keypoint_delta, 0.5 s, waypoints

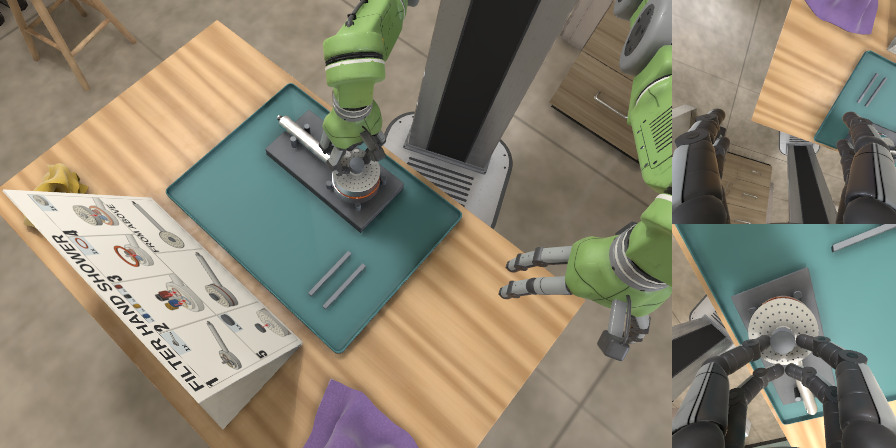R 19 780 456, 0 100 0, -87 0 -50, 27, tips 18 -21 148, 18 21 147, -18 9 143, -18 -8 143. L 280 593 144, 0 100 0, -93 0 37, 126, tips 18 74 147, 18 -74 147, -18 -74 147, -18 74 147. Base. Camera 887, -1 92 38, 100 1 0

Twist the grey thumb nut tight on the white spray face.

R493500492488499527513499473t500495499i500506500m500516503r500482503 L500500500 B500500500
